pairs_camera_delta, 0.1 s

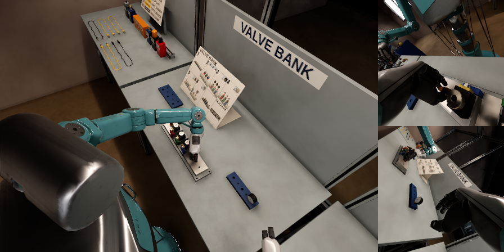R 273 396 711, 34 19 92, 1 -98 20, 30, tips 15 24 125, 24 69 125, 6 69 125. L 22 149 1042, 0 62 79, 0 -79 62, 13, tips 15 -32 124, 24 -60 125, 5 -60 124. Base. Camera 977, 0 -61 -79

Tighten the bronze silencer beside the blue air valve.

R: position x=+0 y=+0 z=+0 grip=+1 thumb thumb_x=+0 thumb_y=+0 thumb_z=+0 index index_x=+0 index_y=+0 index_z=+0 | L: position x=+0 y=+0 z=+0 rotation rx=+0.2 ry=-0.1 rz=-0.2 grip=+9 thumb thumb_x=+1 thumb_y=+5 thumb_z=+0 index index_x=+0 index_y=-6 index_z=+0 middle middle_x=+1 middle_y=-4 middle_z=+1 | base forward=+0 left=+0 turn_left=+0.0
